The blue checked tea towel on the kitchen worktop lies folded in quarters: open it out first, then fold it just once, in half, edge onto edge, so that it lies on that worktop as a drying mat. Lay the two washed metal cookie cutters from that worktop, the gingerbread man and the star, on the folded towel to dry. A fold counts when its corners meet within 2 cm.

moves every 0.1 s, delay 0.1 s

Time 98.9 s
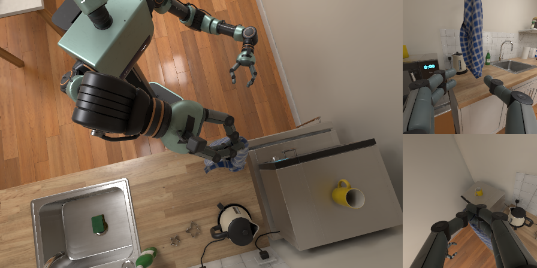C580 R521602264584552485461538416000t500499645i512502646m488504647e441641294 L552738353480501402402507521050t500534645i512467647m488467647e497758448

R501499504515509496500
R501498503516509495500
R501498503516509495500
R501498503516510496500
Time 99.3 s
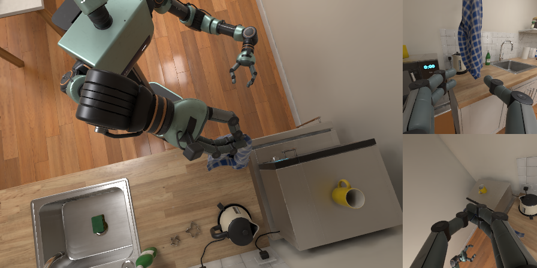C580 R522602265585551485454557432000t500500645i512502646m488504647e442642294 L552738353480501402402507521050t500534645i512467647m488467647e497758448

R500498504516509496500
R500498504516509496500
R500499504515509496500
R501499503514509496500
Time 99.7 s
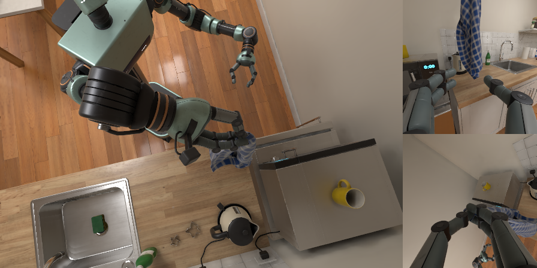C580 R524601267586549485450573454000t500500645i512502646m488504647e443643295 L552738353480501402402507521050t500534645i512467647m488467647e497758448

R501498503514509496500
R500498502514508497500
R499498502513507497500
R499499502512507497500
